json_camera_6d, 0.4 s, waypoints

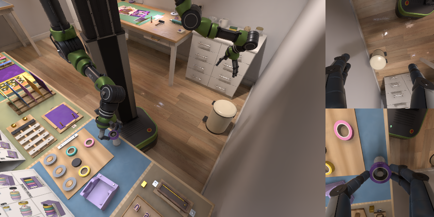R -249 126 751, -1 64 77, 61 -61 51, 42, tips 0 -30 145, 12 29 146, -12 30 146. L 428 -267 1024, -4 65 76, -59 -63 51, 126, tips 0 75 145, 12 -74 147, -12 -74 147. Base. Camera 761, 3 -65 -76
{"right": {"position": [-0.249, 0.126, 0.751], "rotation": [-0.792, -0.478, 0.380, 0.610, -0.605, 0.512], "gripper": 0.042, "thumb": [0.000, -0.030, 0.145], "index": [0.012, 0.029, 0.146], "middle": [-0.012, 0.030, 0.146]}, "left": {"position": [0.428, -0.267, 1.024], "rotation": [-0.809, 0.429, -0.402, -0.587, -0.630, 0.509], "gripper": 0.126, "thumb": [0.000, 0.075, 0.145], "index": [0.012, -0.074, 0.147], "middle": [-0.012, -0.074, 0.147]}, "base": [0.000, 0.000, 0.000]}

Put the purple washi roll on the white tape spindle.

{"right": {"position": [-0.249, 0.133, 0.760], "rotation": [-0.792, -0.477, 0.380, 0.610, -0.604, 0.513], "gripper": 0.028, "thumb": [0.000, -0.018, 0.142], "index": [0.012, 0.019, 0.144], "middle": [-0.012, 0.019, 0.143]}, "left": {"position": [0.428, -0.267, 1.024], "rotation": [-0.809, 0.430, -0.401, -0.587, -0.629, 0.509], "gripper": 0.126, "thumb": [0.000, 0.075, 0.145], "index": [0.012, -0.074, 0.147], "middle": [-0.012, -0.074, 0.147]}, "base": [0.000, 0.000, 0.000]}
